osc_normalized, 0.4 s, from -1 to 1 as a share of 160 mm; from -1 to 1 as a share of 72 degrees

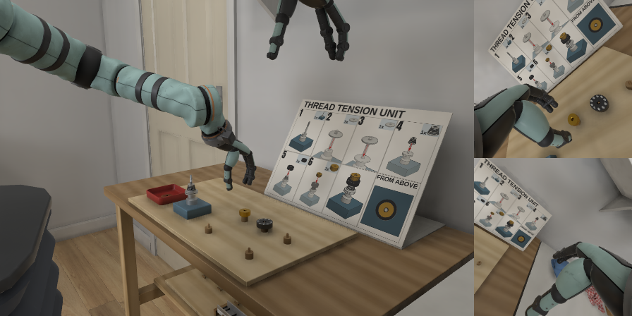R 510 37 382, 0 0 -100, 100 0 0, 81, tips 13 -10 103, 18 89 104, 3 89 105. L 511 309 112, -1 0 -100, -89 -45 1, 44, tips 13 -11 105, 20 -68 106, 5 -68 105. Base. Camera 234 -438 367, 33 91 -24, 94 -35 -1

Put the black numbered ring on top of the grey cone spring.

[0.000, 0.000, 0.000, 0.000, 0.000, 0.000, -1.00, 0.000, 0.000, 0.000, 0.000, 0.000, 0.000, 0.000, 0.000, 0.000, 0.212, -0.283, -0.292, -0.003, 0.000, 0.007, -0.10, 0.000, 0.000, 0.000, 0.000, 0.000, 0.000, 0.000, 0.000, 0.000, 0.000, 0.000, 0.000]
